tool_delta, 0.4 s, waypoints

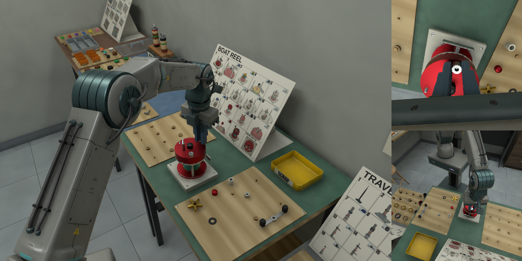R -16 606 748, 0 100 -1, 79 0 -61, 14. Camera 731, -3 61 79, 100 5 0

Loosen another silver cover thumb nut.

R502499500500500400486
